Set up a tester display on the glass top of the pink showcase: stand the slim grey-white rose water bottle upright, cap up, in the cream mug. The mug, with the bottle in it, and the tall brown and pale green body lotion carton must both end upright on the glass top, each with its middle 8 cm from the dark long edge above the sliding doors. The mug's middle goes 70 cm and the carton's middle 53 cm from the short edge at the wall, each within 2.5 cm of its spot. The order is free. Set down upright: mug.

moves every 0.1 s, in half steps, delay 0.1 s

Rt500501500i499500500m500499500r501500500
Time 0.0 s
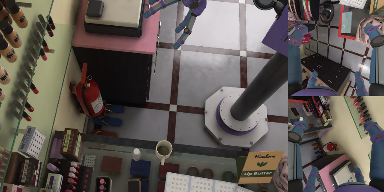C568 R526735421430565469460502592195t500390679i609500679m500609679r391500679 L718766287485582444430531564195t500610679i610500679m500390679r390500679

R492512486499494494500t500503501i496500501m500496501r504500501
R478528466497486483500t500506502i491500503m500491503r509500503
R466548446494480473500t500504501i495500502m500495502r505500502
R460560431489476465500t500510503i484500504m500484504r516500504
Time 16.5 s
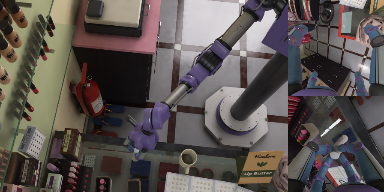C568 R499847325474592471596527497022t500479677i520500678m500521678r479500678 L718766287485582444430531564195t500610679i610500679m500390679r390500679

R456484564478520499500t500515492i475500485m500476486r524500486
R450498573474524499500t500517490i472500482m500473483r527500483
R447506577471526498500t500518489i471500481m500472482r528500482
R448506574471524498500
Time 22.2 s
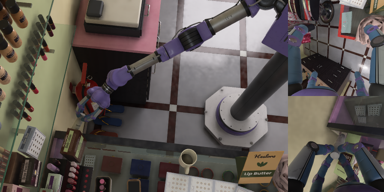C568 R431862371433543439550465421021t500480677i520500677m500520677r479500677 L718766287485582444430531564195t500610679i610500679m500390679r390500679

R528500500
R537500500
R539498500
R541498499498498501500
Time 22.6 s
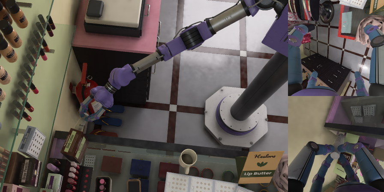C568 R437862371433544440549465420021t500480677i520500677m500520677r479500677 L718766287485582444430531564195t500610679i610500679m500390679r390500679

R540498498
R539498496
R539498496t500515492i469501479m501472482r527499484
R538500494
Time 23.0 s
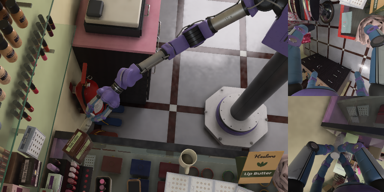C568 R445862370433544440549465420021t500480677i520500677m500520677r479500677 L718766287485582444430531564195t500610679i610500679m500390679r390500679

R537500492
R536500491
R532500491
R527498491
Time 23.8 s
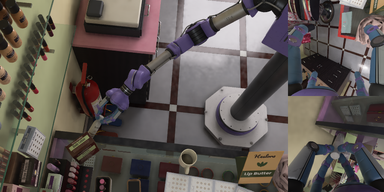C568 R455862368434543439550465421021t500479677i520500677m500520677r479500677 L718766287485582444430531564195t500610679i610500679m500390679r390500679

R503496521500496500500
R509488543
R527472558504492500500
R547458554510488501500
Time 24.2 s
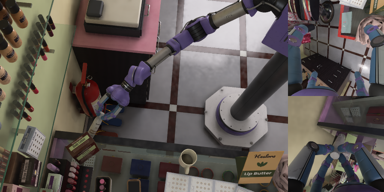C568 R457860375435544438552466421021t500479677i520500677m500519677r479500677 L718766287485582444430531564195t500610679i610500679m500390679r390500679

R568452526517480502500
R579452496524474502500
R582452474527472503500
R579456466527472503500
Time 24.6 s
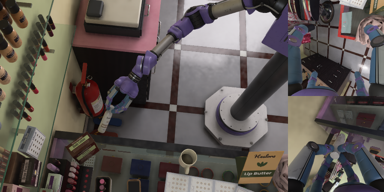C568 R473850376444553437564479426021t500479677i520500677m500519677r479500678 L718766287485582444430531564195t500610679i610500679m500390679r390500679

R579458461526470501500
R578456459526470501500
R578456459527470503500
R578456459527472503500
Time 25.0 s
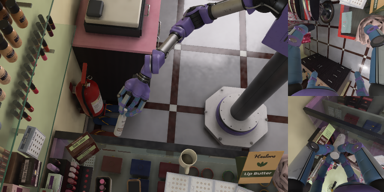C568 R489842369455564438578494438021t500479677i520500677m500519677r479500678 L718766287485582444430531564195t500610679i610500679m500390679r390500679

R578456459529472502500
R580456459528472500500
R583458456526472501500
R587460454527472503500
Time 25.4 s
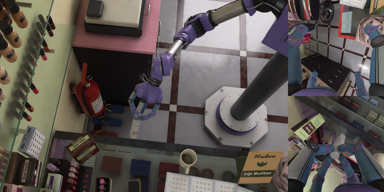C568 R506834361466575444589506454021t500479677i519500677m500519677r479499678 L718766287486582444430531564195t500610679i610500679m500390679r390500679

R589460451527472503500
R593464444527472503500
R595468441526474501500
R597472440524476502500
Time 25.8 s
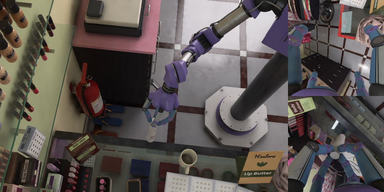C568 R526827350474584453595515474021t500479677i519500677m500519677r479499678 L718766287486582444430531564195t500610679i610500679m500390679r390500679

R596478438522478501500
R597484437522480501500
R598488434519482501500
R597492432517484502500
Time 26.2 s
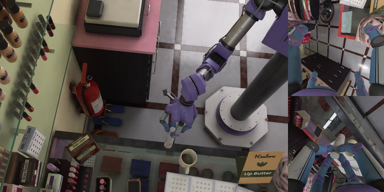C568 R545824338479590462598519490021t500479677i519500677m500519677r479499678 L718766287486582444430531564195t500610679i610500679m500390679r390500679

R590496436515486503500
R583496440513488502500
R569498451510490501500
R551498464507494500500
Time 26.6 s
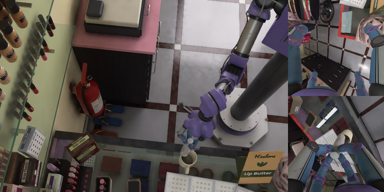C568 R563824326481593468598520501021t500479677i519500677m500519677r479499678 L718766287486582444430531564195t500610679i610500679m500390679r390500679

R528500481504496500500
hold
hold
Rt499516491i469500478m501474483r528500483
hold
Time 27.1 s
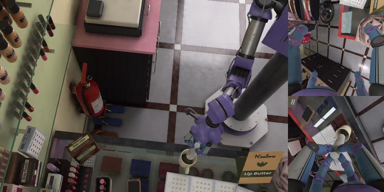C568 R566824324482594470598520503021t500479677i519500677m500519677r479499678 L718766287485582444430531564195t500610679i610500679m500390679r390500679

R499510498502500499500t499513493i472500482m501477486r524500486
R494530494503500498500t499511494i475500484m502480488r521500488
R491554489507500496500t499510495i477500485m502482489r520500489
R489570485510500494500t499509495i478500486m502483490r518500490
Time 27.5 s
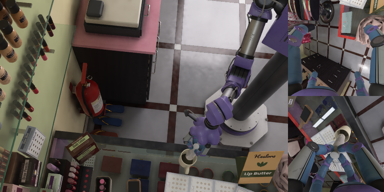C568 R565830323483595473598518503021t500479678i519500677m500519677r479499678 L718766287485582444430531564195t500610679i610500679m500390679r390500679

R489574485510500494500t499508496i479500487m501484491r517500491
R492570486509500495500t499508496i480500488m501485492
R494560490507500496500t499508496m501486492r516500491
R495546491505500497500t499508496i481501488
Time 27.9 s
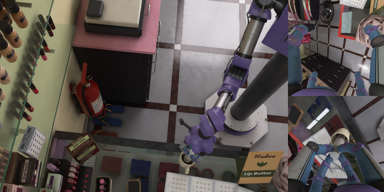C568 R564845320487597480599514505022t500478678i520499677m500519677r479499678 L718766287485582444430531564195t500610679i610500679m500390679r390500679

R497532495503500498500t499508496
R498522497502500499500t499508497m501487493r516500492
R499512498t499507497i481500489r515500492
R499506498500500500500t499508496
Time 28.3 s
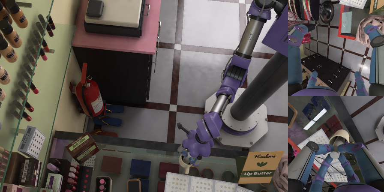C568 R563850319488598482599513505022t500478678i520500677m500520677r478499678 L718766287485582444430531564195t500610679i610500679m500390679r390500679

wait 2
Rt499508496
Rt499506497i486500492m501490495r512500494
Rt500502499i495500497m500497498r504500498
Rt500499500i501500500m500501500r499500500
Rt500497500i503500500m500503500r497500500
Rt500495500i505500500m500505500r495500500
Rt500484500i517500501m500517501r485500500
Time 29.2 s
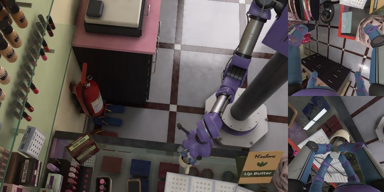C568 R563850319489598482599513505028t500475678i523500677m500522677r476499678 L718766287485582444430531564195t500610679i610500679m500390679r390500679

Rt500487500r486501500
Ri512500501m500512501
Rr496501501
Rt500500501
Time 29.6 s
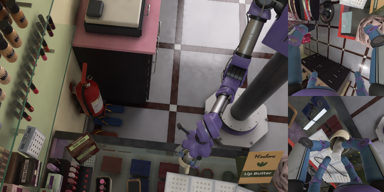C568 R563850319489598482599513505056t500462679i538500678m500538679r462500679 L718766287485582444430531564195t500610679i610500679m500390679r390500679

hold
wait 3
R500466507500502500500
R494434517495506499500
R467424526483518498500
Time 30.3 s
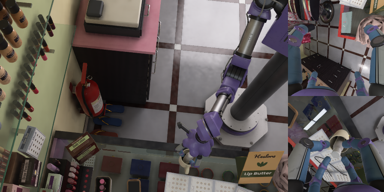C568 R563844320488597481599513503056t500462679i538500678m500538679r462500679 L718766287485582444430531564195t500610679i610500679m500390679r390500679

R437442534475528496500t500494500i506500501m500506501r494500500
R415468533469534495500t500491500i509500501m500509501r491500500
R410490529466536494500t500495499i505500500m500505500r495500499
R409504527465538495500t500491500i510500500m500510500r490500500
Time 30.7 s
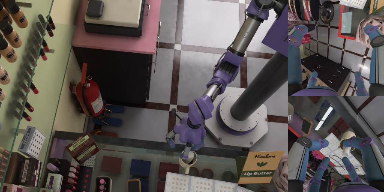C568 R547836326485592464597508478069t500455679i544500679m500544679r456500679 L718766287485582444430531564195t500610679i610500679m500390679r390500679

R408506528463538496500t500496500i505500500m500505500r495500500
R408508528463538496500t500489500i511500500m500511500r489500500
R408508528463538496500t500496500i505500500m500505500r495500500
R408508525463538496500t500490500i510500500m500510500r490500500
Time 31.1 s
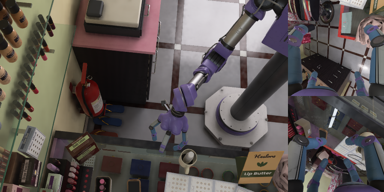C568 R528837331475581448587495452087t500446679i553500679m500553679r447500679 L718766287485582444430531564195t500610679i610500679m500390679r390500679

R408508525464538498500t500496500i505500500m500505500r495500500
R408508525464538498500t500489500i511500500m500511500r489500500
R409510527464538498500t500496500i505500500m500505500r495500500
R409510527463538496500t500490500i511500500m500511500r489500500
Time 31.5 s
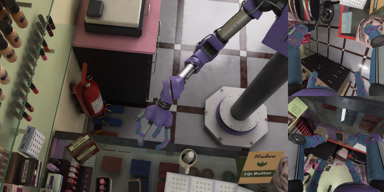C568 R508838336462568437571479433105t500438679i562500679m500562679r438500679 L718766287485582444430531564195t500610679i610500679m500390679r390500679

R408510525464538498500t500496500i505500500m500505500r495500500
R408508525462538499500t500489500i511500500m500511500r489500500
R408510525462538499500t500495500i505500500m500505500r495500500
R408510525464538498500t500486500i514500500m500514500r486500500
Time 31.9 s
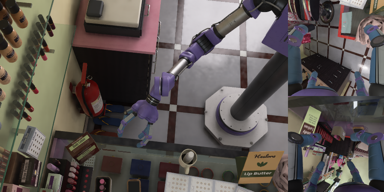C568 R489839341446552434551458425123t500429679i571500679m500571679r429500679 L718766287485582444430531564195t500610679i610500679m500390679r390500679

R407510523464538498500t500495500i505500500m500505500r495500500
R403510519466538497500t500490500i511500500m500511500r489500500
R398514515468536497500t500494500
R408514505477528500500
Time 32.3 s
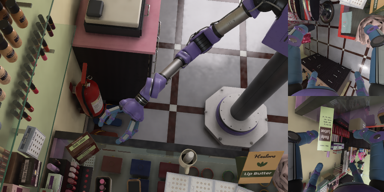C568 R468840346431539439530439427143t500418679i581500679m500581680r419500679 L718766287485582444430531564195t500610679i610500679m500390679r390500679

R427514498486518499500
R459508496
R486504499498504501500
hold
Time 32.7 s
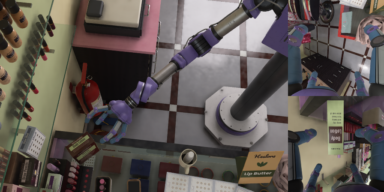C568 R458842346427535442524434429147t500416679i583500679m500583679r417500679 L718766287485582444430531564195t500610679i610500679m500390679r390500679

R502502499
hold
hold
R482508485t500502500m500501500
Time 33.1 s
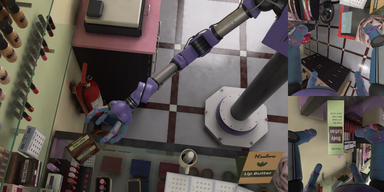C568 R458842346426535442524434429147t500416679i583500679m500583679r417500679 L718766287485582444430531564195t500610679i610500679m500390679r390500679

R463518473t500506500i494500500m500495500r506500500
R453524462t500504500i496500500m500497500r504500500
R451524463t500503500r504500500
R458520467t500499500i498500500m500498500r503500500
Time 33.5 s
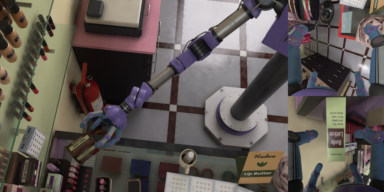C568 R449846339426535442524434429140t500421679i580500679m500581679r420500679 L718766287485582444430531564195t500610679i610500679m500390679r390500679

R466516473500502500500t500507500i488500500m500488500r512500500
R478512482t500499500i497500500m500498500r503500500
R486508487t500508499i488500499m500489499r512500499
R488508491t500498500i505500500m500504500r495500500
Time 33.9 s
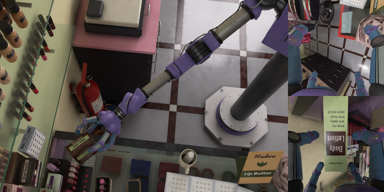C568 R444849335426535442524434429132t500423679i573500679m500574679r427500679 L718766287485582444430531564195t500610679i610500679m500390679r390500679

R488504491
R493502495m500506500
hold
hold
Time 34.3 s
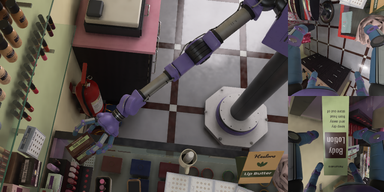C568 R442850334426535442524434429135t500422679i577500679m500577679r423500679 L718766287485582444430531564195t500610679i610500679m500390679r390500679

Rt500504500i496500500m500496500r504500500
Rt500512500i489500500m500489500r512500500
Rm500489500
Rt500511500i489500500m500488500r512500500
Rt500512500i488500500m500488500r512500500
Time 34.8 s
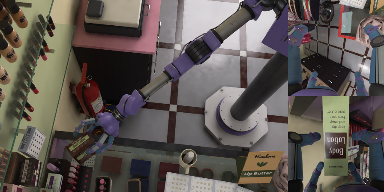C568 R442850334426535442524434429116t500433679i568500679m500568679r433500679 L718766287485582444430531564195t500610679i610500679m500390679r390500679

Rt500512500i488500500m500488500r512500500
Rt500513500i487500500m500487500r512500500
Rt500513500i487500500m500487500r513500500
Rt500502499i496500499m500496499r503500499
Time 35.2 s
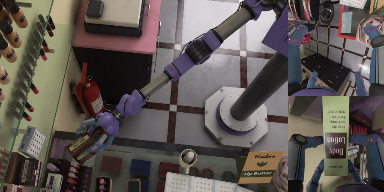C568 R442850334426535443524434429089t500446680i555500680m500555679r446500679 L718766287485582444430531564195t500610679i610500679m500390679r390500679

Rt500508496i489500496m499489496r511500496
Rt500516493i476499491m499476491r522501491
R500500500t500524492i467499488m498468488r531502488
Ri470496489
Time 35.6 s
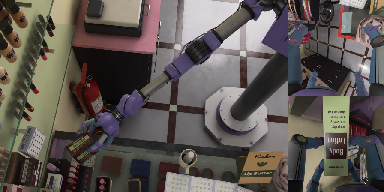C568 R442850334426535443524434429081t500449678i550503678m503550678r452497677 L718766287485582444430531564195t500610679i610500679m500390679r390500679

Rt500521493i473493490m494473490r524506491
Ri474491490m492474490
Ri474490490r522508491
Ri474489490m491474490
Ri474488490r522509492
hold
Ri474486490m490474491r522511492
R499498498
Ri474484489m489474490r522512491
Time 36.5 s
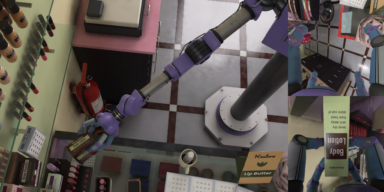C568 R442850334426535443524434429078t500451678i548504677m504548677r454496677 L718766287485582444430531564195t500610679i610500679m500390679r390500679

hold
Rt500521492i474483489m488475490r523513491
hold
Rt500520492i474482489m487475490r523514491
R502492499
R505482501i474480489m486475490r523516491
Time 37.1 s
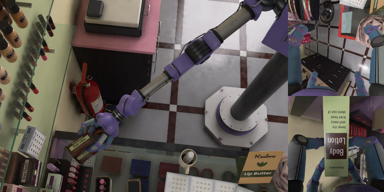C568 R442850333426535443524434429078t500450678i548503677m504548677r454496677 L718766287485582444430531564195t500610679i610500679m500390679r390500679

R508472507
R519466512m484475490r523517491
R531468517498496501500
R541468518498494501500
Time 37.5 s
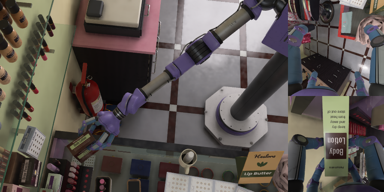C568 R445845335426536443523434429078t500450678i549503677m504548677r454496677 L718766287485582444430531564195t500610679i610500679m500390679r390500679

R558472520499490503500
R575480519498484504500t501521493i475481489m483475490r523519490
R590490515498476501500
R595492508498470501500t501521493m482475490
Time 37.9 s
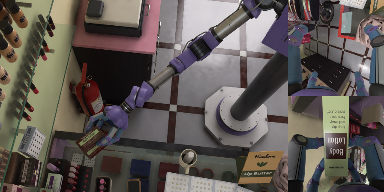C568 R458841339431536437529434431078t500450678i549503677m504548677r454496677 L718766287485582444430531564195t500610679i610500679m500390679r390500679

R598494501498466501500
R597496500497464502500t501521492m481475489r523520490
R596498498497464502500
R596498498498464501500
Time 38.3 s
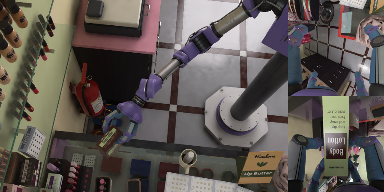C568 R479841339447536423544434439078t500450678i549503677m504548677r454497677 L718766287485582444430531564195t500610679i610500679m500390679r390500679

R597498497498462501500t501521492m479475489
R596496495498462501500
R595500489498464501500
R591502482498466501500
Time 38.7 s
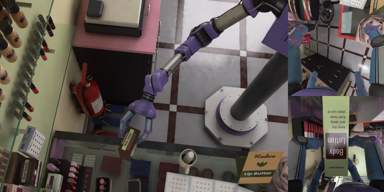C568 R500841338467536413558434451078t500450678i548503677m504548677r454497677 L718766287485582444430531564195t500610679i610500679m500390679r390500679

R584508474497470499500
R574510469497474499500
R558510469497480499500
R541506472497486499500
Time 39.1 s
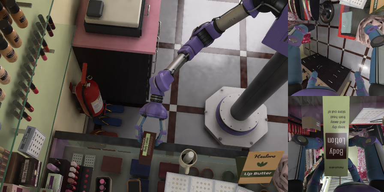C568 R517843332485536408566434463078t500450678i548503677m504548677r454497677 L718766287485582444430531564195t500610679i610500679m500390679r390500679

R524504482498492501500
R509500492498496501500
hold
hold
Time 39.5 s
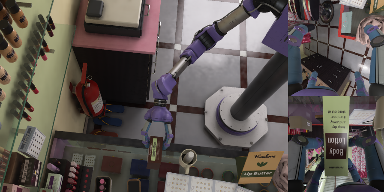C568 R522844329489536407568434467078t500450678i548503677m504548677r454497677 L718766287485582444430531564195t500610679i610500679m500390679r390500679

hold
R501508502
R501520502
R501522502
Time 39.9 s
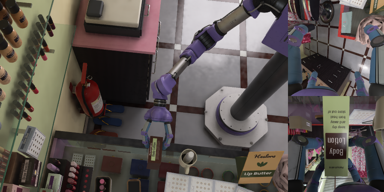C568 R522847329489535407568434467078t500450678i548503677m504548677r454497677 L718766287485582444430531564195t500610679i610500679m500390679r390500679

R501516502t501521492i474481489
R501512502t501521492
R501510502t501521492
Rt501521492
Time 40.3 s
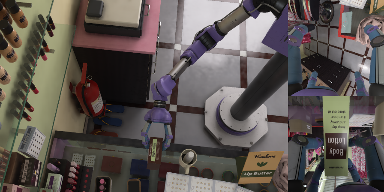C568 R522850330489535407568434467078t500450678i548503677m504548677r454497677 L718766287485582444430531564195t500610679i610500679m500390679r390500679

Rt501521493
Rt501521493
Rt501521492
Rt501521492
R500502500t501511497i486492496m491486496r513509496
Rt500500501i499500500m500499500r501500500
Rt500498500i502500500m500502500r498500500
Rt500496500i504499500m499504500r496501500
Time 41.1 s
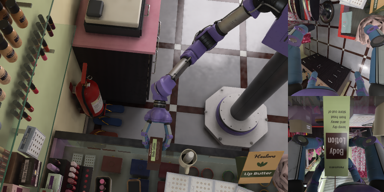C568 R522850330489535407568434468081t500449678i550505678m505549678r453495677 L718766287485582444430531564195t500610679i610500679m500390679r390500679

Rt500489500i511497500m497511500r486503501
Rt500474500i526496501m495527501r470505501
Rt500471500i531496500m496531500r466504500
Rt500482500i521498500m498521500r478502500
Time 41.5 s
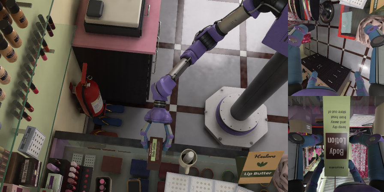C568 R522850330489535407568434468126t500426679i572501679m501571679r428499679 L718766287485582444430531564195t500610679i610500679m500390679r390500679

Rt500495500i508499500m499508500r492501500
hold
R501494513
R503486537
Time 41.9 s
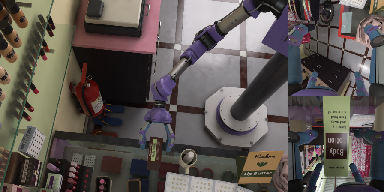C568 R522850330489535407567434467140t500420679i580500679m500580679r420500679 L718766287485582444430531564195t500610679i610500679m500390679r390500679

R506476563
R509468583502502499500
R512460588503504498500
R513452587506508499500
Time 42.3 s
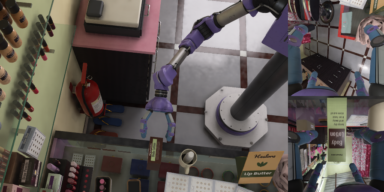C568 R524843346487536408566434465139t500420679i580500679m500580679r420500679 L718766287485582444430531564195t500610679i610500679m500390679r390500679

R514450577508510498500
R514454564508510498500
R512458553508512498500
R510462545509512499500
